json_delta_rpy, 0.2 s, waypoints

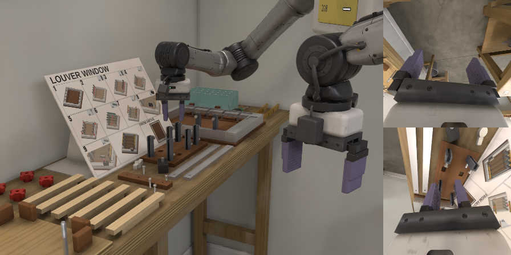R 455 -206 134, -1 0 -100, 99 -13 -1, 34. L 267 403 198, 0 0 -100, -58 82 0, 94. Base. Camera 527 1003 453, -10 -95 -28, -99 10 0

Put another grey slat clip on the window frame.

{"right": {"position": {"x": 5.4, "y": 13.5, "z": 0.1}, "rotation": {"roll": 0.0, "pitch": -0.3, "yaw": -9.3}}, "left": {"position": {"x": 0.2, "y": -0.1, "z": 0.0}}, "base": {"forward": 0.1, "left": 0.1, "turn_left": 0.0}}
